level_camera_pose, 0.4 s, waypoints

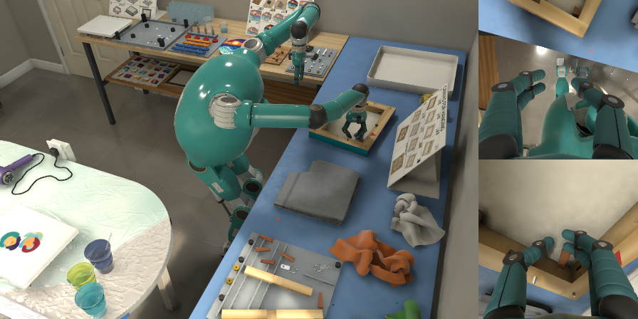R 440 1206 1463, 0 100 0, 100 0 5, 12, tips 0 -15 146, 12 14 147, -12 15 147. L 195 975 1589, 1 100 1, -24 1 -97, 40, tips 0 29 146, 12 -28 147, -12 -28 147. Base. Camera 2027, -4 67 74, 100 7 0
R610801616500600500600500505012t500500500i500500500m500500500 L549744647501600501476501403040t500500500i500500500m500500500 B500500500

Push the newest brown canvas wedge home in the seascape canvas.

R610801613500600500600500504012t500499500m500499500 L549744647500600500477500403040 B501500500
